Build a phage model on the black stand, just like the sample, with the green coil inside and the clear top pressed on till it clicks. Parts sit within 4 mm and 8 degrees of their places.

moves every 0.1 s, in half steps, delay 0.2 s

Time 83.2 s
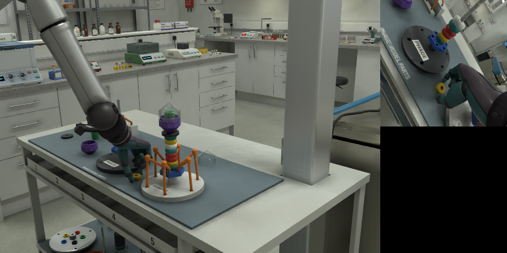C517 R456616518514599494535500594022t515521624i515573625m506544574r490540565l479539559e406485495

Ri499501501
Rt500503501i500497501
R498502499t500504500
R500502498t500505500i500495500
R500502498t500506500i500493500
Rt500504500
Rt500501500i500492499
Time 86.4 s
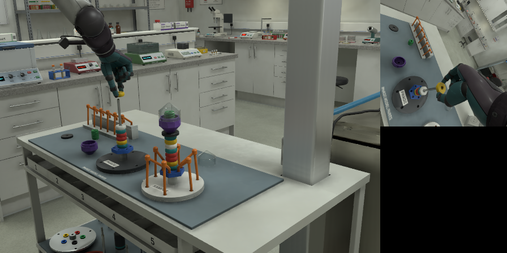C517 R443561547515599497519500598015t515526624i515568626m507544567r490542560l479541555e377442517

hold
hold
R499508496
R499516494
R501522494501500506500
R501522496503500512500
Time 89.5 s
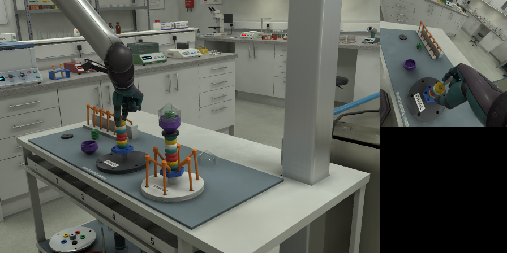C517 R444583546483598503519500598027t515518625i515576625m507544572r490540563l478539557e397463518

R531482612500488500500
R518498638500486498500m499500501
R508508648500484498500
R500514650500484498500e509536580
R492518650501484498500e505538581
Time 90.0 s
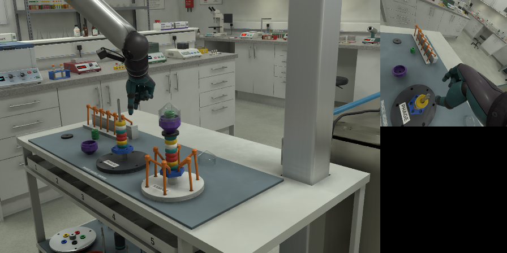C517 R452577559482598502513500599027t515517625i515576625m506544574r490540566l478539559e398465525

R486520649501486498500
R480520649501486498500
R475518646501484498500
R468518643501484498500
R461520639501484498500
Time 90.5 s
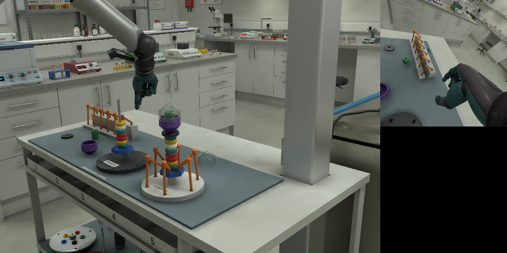C517 R452580589483599500503500600027t515517625i515576625m506544574r490540566l478539559e400472541

R450520637501484498500
R440520636501484498500
R432518631501484498500e471536579
R425518627500484498500
R422516623500486498500
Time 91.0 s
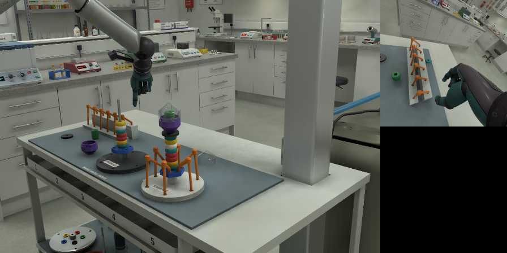C517 R444585617484599499491500600027t515517625i515576625m506544574r490540566l478539559e398480555

R415516619500486498500
R414526613501486498500
R413544603501486498500
R424576586502488500500
R439602566502492500500
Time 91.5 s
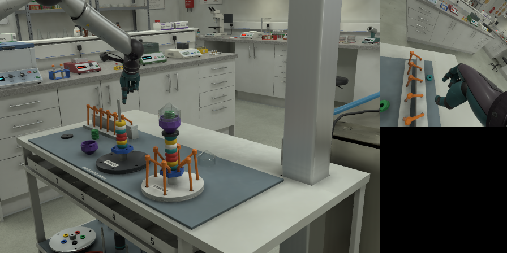C517 R429588642486599497481500598027t515517625i515576625m506544574r490540566l478539559e391487569

R462606540
R480594519
R493562504
hold
hold
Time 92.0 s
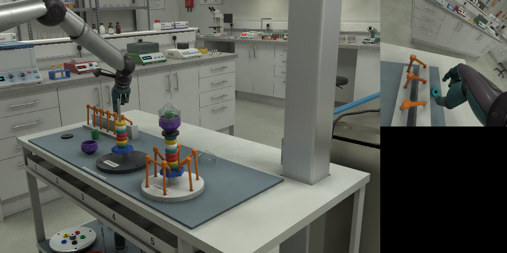C517 R418606655486599496476500597027t515517625i515576625m506544574r490540566l478539559e388502578

hold
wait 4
R501498496
hold
hold
R503512493t500504500i500498500
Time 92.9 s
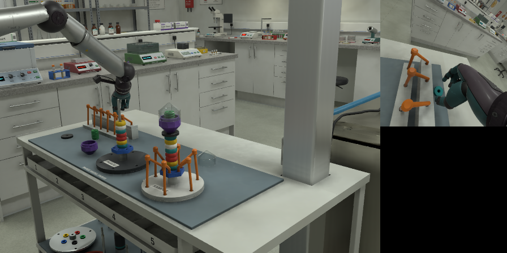C517 R418610655486599497476500597027t515517625i515576625m506544574r490540566l478539559e388506578

R504528493t501507499i501495499m501500497r500501498l501500498
R504538491t500503500i500498500m501500500r500501500l501500500
R503536493t500499500m500500501r500500501
R501524496
R499512496l500500501
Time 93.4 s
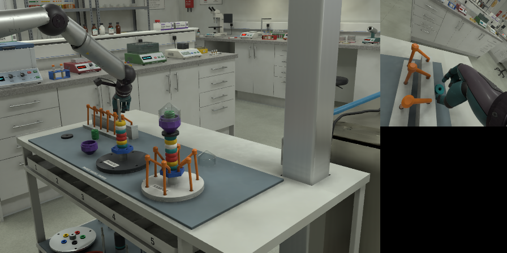C517 R418614654486599497476500597021t515522624i516572625m507544573r490541565l479539558e389509577

hold
hold
Rt500505500i500496500
hold
Rt500505500i500496500
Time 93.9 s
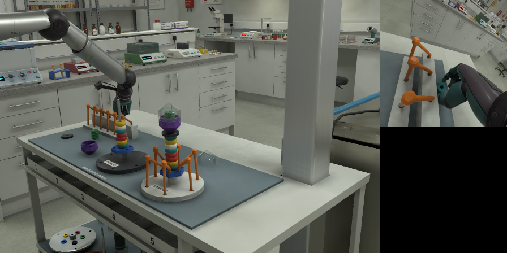C517 R419616654486599497476500597023t515520624i515573625m506543574r490540566l479539560e389512577

Rt500506500i500496500
Ri500496500
Rt500507499i500496500
Rt500508499i500495500
Rt500504499i500499500
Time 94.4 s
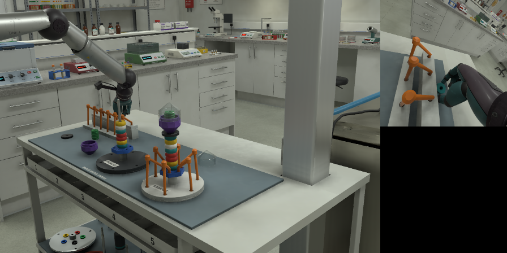C517 R419616654487599497476500597018t515522625i516567625m506543574r490540566l479539560e389512577

Rt500508498i500496498m500500499r500500499l500500499
Rt500509498i500495498m500500497r500500497l500500497
hold
Rm500500497r500500497l501500497
Rm500500497r500500497
Rm500500497r500500497l500501498
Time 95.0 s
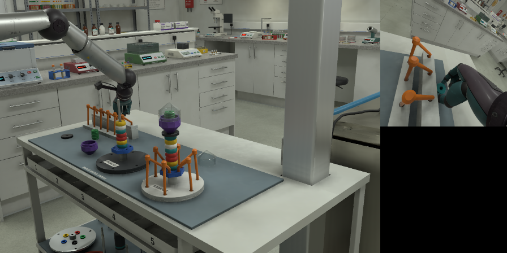C517 R419616654487599497476500597017t515523625i515566625m506544572r490540564l479539557e389512577

Rm500500497l500501498
hold
Rm500500498r500501499
hold
R498492499
R497478497e495482505
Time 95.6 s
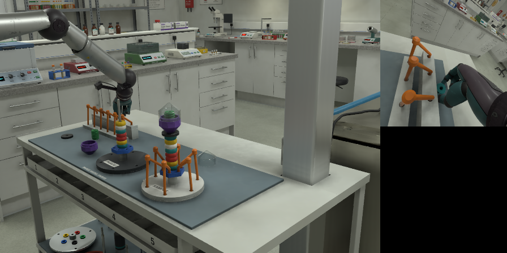C517 R419616654487599497476500597017t515523625i515566625m506544567r490541560l479540554e389512577

R499450494
R500414492
R505388476t500506499r500501499
R509378453500498500500t500505499i501496499m500500501r500501500
R515384425
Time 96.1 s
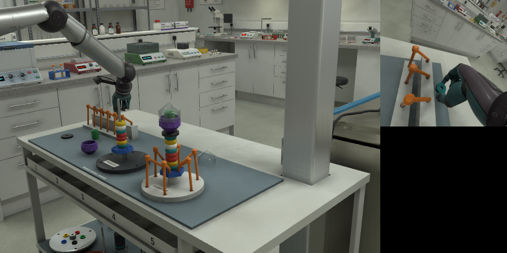C517 R419609653487599497476500597016t515524624i515567625m506544566r490541560l479540554e388506578

R521398398i501495499l500500501
R523416381500496500500m500500501r500500501
R527432370
R528442366499496502500t501506499i501494499e512428429
R529450364499496502500r500500499l500500499e509438432
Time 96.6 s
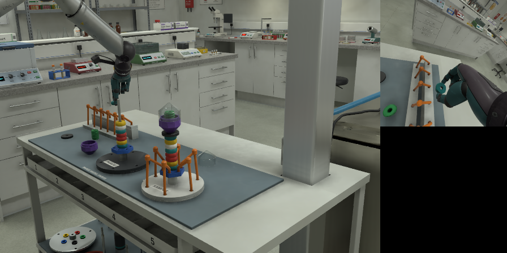C517 R422588637487599497475500597016t515525624i515567625m506544567r490542560l478540555e390482568

R529454364m500500499
R529458364500496500500
R529458362500496500500i500494499
R531458361500496500500
R531456361498496500500
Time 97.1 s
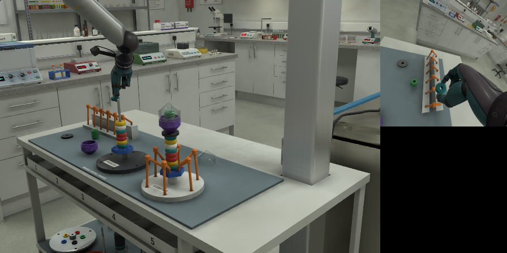C517 R428579611487599497472499596016t515525624i516567625m506544567r490542560l478540554e392469553

R529454364498496500500
R529452364498496500500e496468441
R528450364500496502500e495472444
R529450362500496502500
R527448362
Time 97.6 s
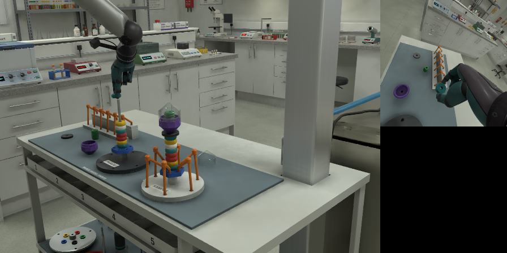C517 R434570584487599496470500595016t515525624i515567625m506544567r490542560l478540554e392460539

R527450360498496500500
R527452360t501505499
R524470377498496500500t501506499
R520494403
R512512438
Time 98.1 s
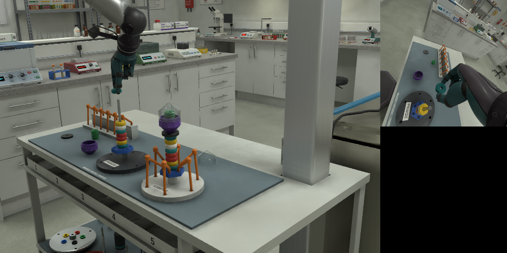C517 R440560557487599496468500595016t515525624i515567625m506544567r490542560l478540554e391456527

R507514468t501505499i500495499
Rm500500501l501500501
Rr500500501
Ri501495499
hold
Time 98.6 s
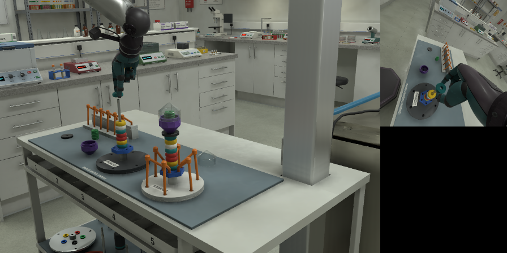C517 R443561546487599495467500594016t515525624i515567625m506543567r490542560l479540554e393457522

hold
hold
R496500501
hold
hold
R496498501
R496498501
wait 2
R499508502
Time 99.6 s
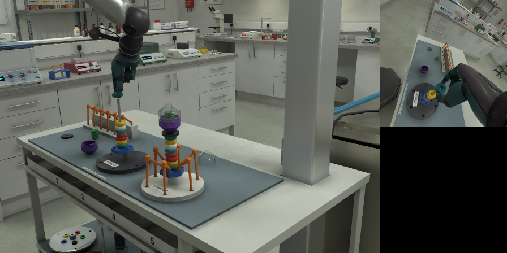C517 R442561547487599495467500594016t515525624i515567625m506543567r490542560l479540555e393457522

R500518502
R501538504
R500554502
R499578502e532542507
R496592501e537552508
R496586501
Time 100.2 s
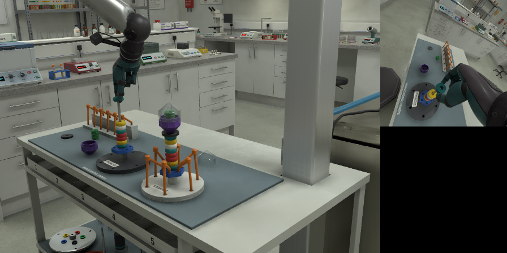C517 R443566547486599495467500594016t515524624i515567625m506543567r490542560l479540555e395460522

R496564501
R498536500
hold
hold
hold
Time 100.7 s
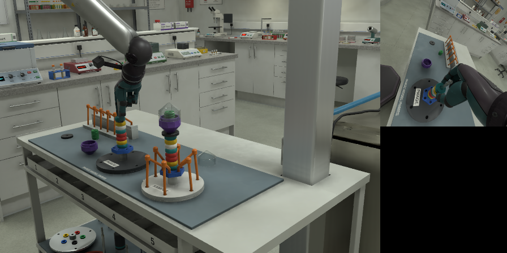C517 R443581547486599495467500594016t516524624i515567625m506543567r490542560l479540555e401468523

Rt499504499i500496499
R498498499t500501500i500499500
Rt500499500i500501500
R498496499t500497500i500504500
R498494499t500495500i500505500
R502488501t500495500i500507500m500500502r500500502l500500502
R522472507t500498500m500500505r500498503l500499503
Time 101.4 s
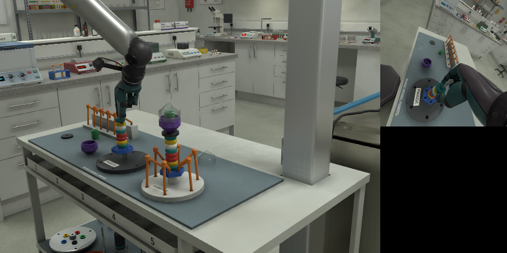C517 R443581547487599495467500594018t516522624i515568625m506543567r490542560l479540555e401468523

R540458519502498500500m500500505r500498503
R528456547501486498500m500500504r500499503l500499502
R499464576503470493500l500500502
R467482602504456491500
R444496618505448488500r500500501e487494565
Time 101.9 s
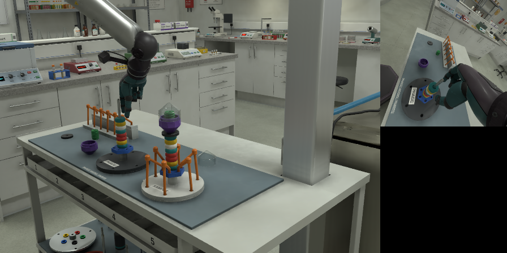C517 R447576550487599496465500594026t515519624i515575625m506543573r491540564l479539558e401468524

R433510625506446490500e486500571
R431516627508444490500e486508573
R432518629508442490500e488514573
R431520627510442491500e488520573
R431520627510442491500
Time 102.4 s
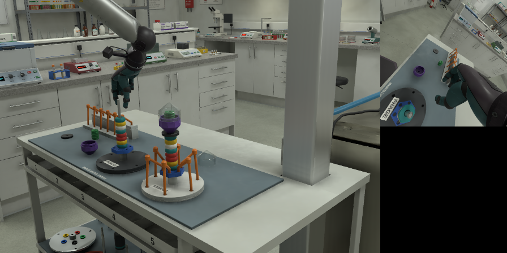C517 R439575572495600496437500577026t515519624i515575625m506543574r491540566l479539559e398467536

R431522627511444493500
R432520629511444493500
R432518629511444495500
R429518628513442495500
R429520626514442497500
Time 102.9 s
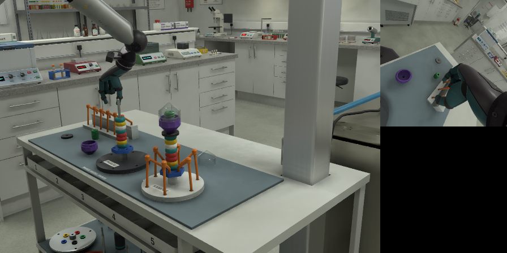C517 R426580598501600502412500547025t515519624i515575625m506543574r491540566l479539559e396472550

R429524628514442497500e475566586
R433528625512446499500e472578589
R446538601510456498500
R459544569508468498500
R477536534
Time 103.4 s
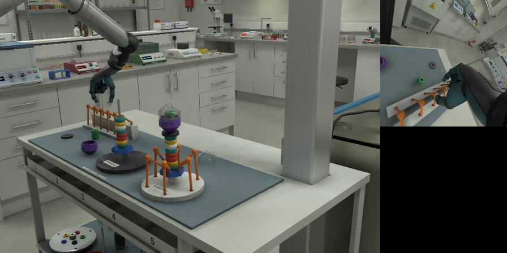C517 R413584624501599511400500509025t515519624i515575625m506543574r491540566l479539559e392483566

R489520513
hold
hold
hold
hold
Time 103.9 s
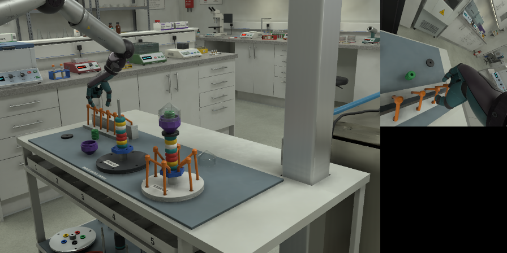C517 R408590634500599514400500495025t515519624i515575625m506543574r491540566l479539559e389492573

hold
R501498496
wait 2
R501510498t500505500i500495500
R502522500
R500530500t500505500i500495500
R500528500t500504500i500495500
R500518498t499500500i500499500
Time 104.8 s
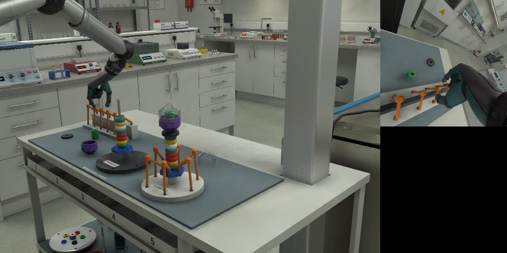C517 R408592634500599514400501495020t516522624i515572625m506543574r491540566l479539559e390493573

Rt500505499i501495499m500500499r500501499l500500499
Rt500502500i500498500m500500501r499500500l500499500
Rt500503499i500497499m499500500
Rt500504499i500496499m500500497r500500497l501500498
Rt500501500i500499500m500501500r500501500l501500500
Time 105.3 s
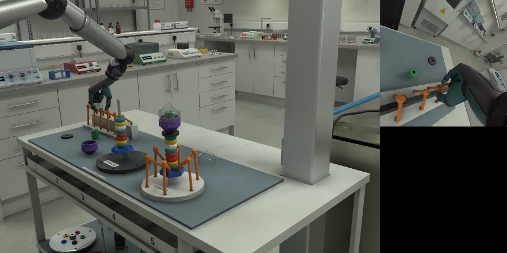C517 R408596634500599514400500495012t516527624i516566625m506543573r490540565l478539559e390496574

Rt499501501i499499501m500500502r500500501
Rt499501501i499499501r500500502
Rt500503500i500497500m500500501l500500501
Rt500505500i500495500
Ri500495500
Rt500504500i501495500
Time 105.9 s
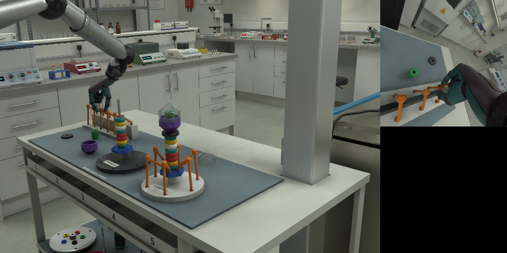C517 R408596634500599514400500495007t515531624i515562625m506543574r490540566l479539560e390496574

Rt500501500i500498500
Rt501505498i501495498m500500499r500500499l500500499
Rt501509497i501490496m500500497r500500497l500500497
Rt501511496i502489496l501500497
R500498498m500500497r500500497l501501497
Rm500500497r500500497l501501497
R500490498t501510497m500500497r500500497
R499474496m500500497r500500497l500500498
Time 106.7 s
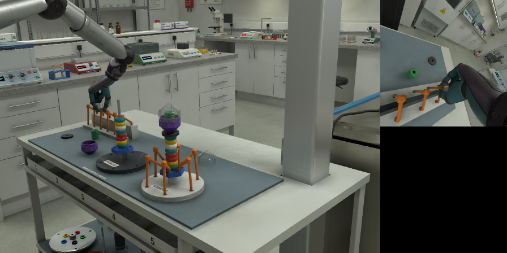C517 R408596634500599514400500495002t515535624i516559625m506544571r490540563l479539557e390496574

R497452497
R497428497m500500497r500501497l500500498
R504414481500512500500
R511410450500530500500m500500497l500501498
R520424419500548500500
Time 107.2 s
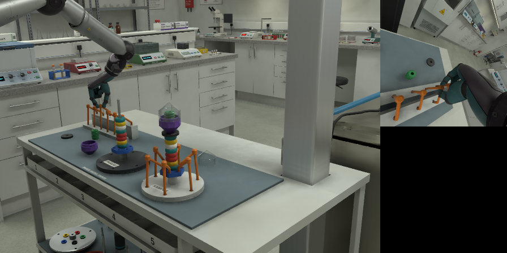C517 R408590634500599514400501495002t515535624i516559625m506544567r490540559l479540553e390492573

R525448396500562500500m500501498r499501499l500501499e504390411
R528474384500570500500e503404407
R532492382500574500500e503420409
R532500382500574500500m500500499r500502499l500501500e502432411
R532502382500574500500
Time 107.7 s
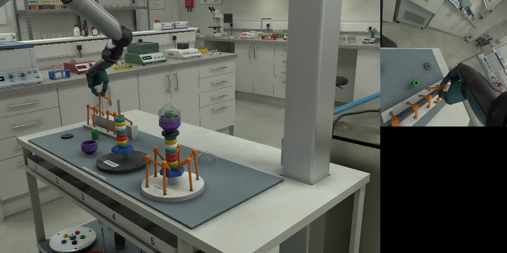C517 R412577620504599513403501525002t515535624i516559625m507545564r490542556l478541551e390471559

R530504382500574500500
R530504384500574500500
R528504382500574500500
R528504382500572498500
R527506381500572498500e488466425
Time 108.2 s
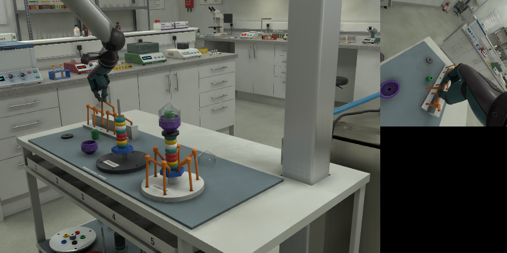C517 R418578597510599510428501569002t515535624i516559625m507545563r490543556l478542551e390459541

R529512380498574499500
R533524379498572499500
R538538384498566500500
R538550399500552500500
R534558424500534500500
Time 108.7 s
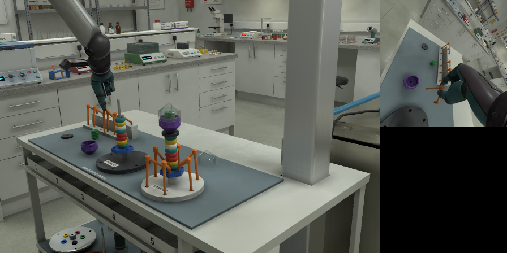C517 R425580574514599503471502596002t515535624i516559625m507545563r490543556l478542551e388452526

R524550453
R513532476
hold
hold
R498500499
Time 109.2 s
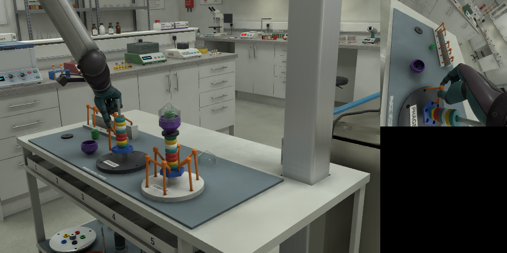C517 R431589559514599499494502600002t515535624i516559625m507545563r490543556l478542551e394458515

hold
hold
hold
R498500500
R497500503
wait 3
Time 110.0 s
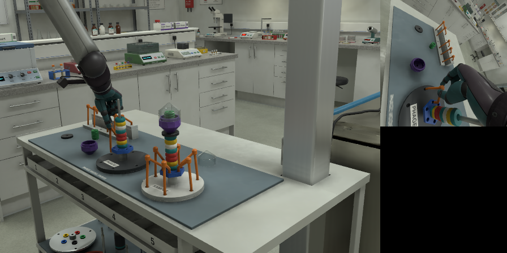C517 R431590559514599499494502600002t515535624i516559625m507545563r490543556l478542551e395459515

R498498499
hold
Rt502510497
R499504496
R498510492501498498500
R498514492
R497516495
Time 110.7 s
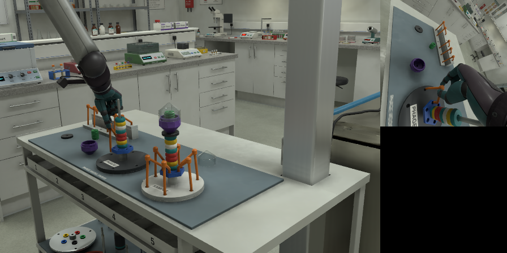C517 R431590559514599499494502600002t516535624i516559625m507545563r490543556l478542551e395459515

R497516497e510514500
R497516497
R499514496
hold
R501506496
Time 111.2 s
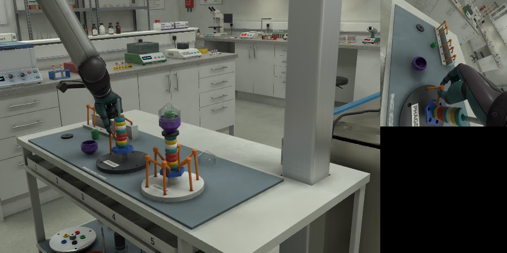C517 R431593558515599500493501600002t516535624i516559625m507545563r490543556l478542551e396461514

hold
Rt500507498
hold
R500498498500500500500
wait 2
Rt500508498i502488496
R498498499
hold
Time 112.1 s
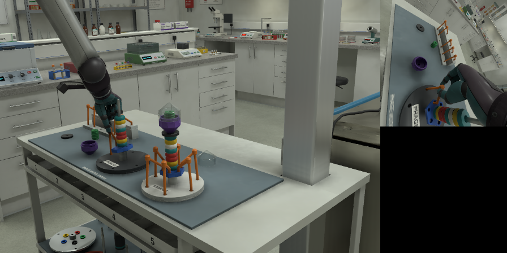C517 R431593559515599500493501600001t517536623i516560625m507545563r490543556l478542551e397462514

hold
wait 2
Rt500504499i501494498
Rt500501500i500500501
Rt500498500i500502500
Rt500496500i500504500
